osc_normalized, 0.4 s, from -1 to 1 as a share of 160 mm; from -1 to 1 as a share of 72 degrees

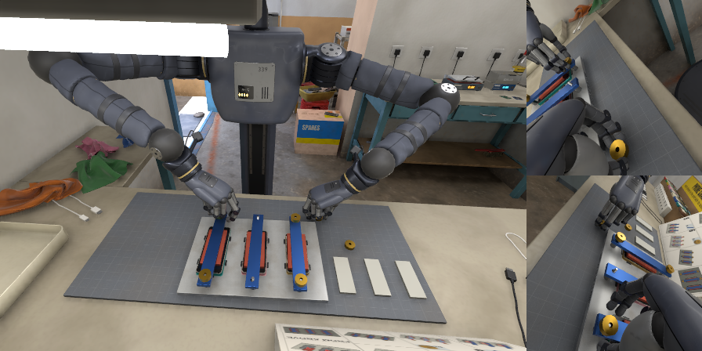R 441 -66 63, 0 0 -100, 23 97 0, 39, tips 15 20 124, 24 74 126, 6 74 126, -10 40 65, -21 40 57. L 393 205 24, 0 -1 -100, 0 100 -1, 18, tips 15 -29 124, 24 -62 126, 6 -62 125, -10 -40 63, -21 -39 57. Base. Camera 899 58 533, -80 -2 -60, -4 100 2

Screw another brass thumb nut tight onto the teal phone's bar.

[0.000, 0.000, 0.000, -0.005, -0.001, 0.013, 0.26, -0.001, 0.015, 0.000, 0.000, -0.021, 0.001, -0.001, -0.019, -0.001, 0.000, -0.001, 0.006, -0.003, -0.001, 0.014, 0.000, 0.000, 0.000, 0.000, 0.000, 0.000, 0.94, 0.000, 0.000, 0.000, -0.003, 0.006, -0.001, 0.000, 0.000, 0.000, 0.001, -0.002, -0.019, -0.005, -0.004, -0.014, 0.000, 0.000, 0.000]
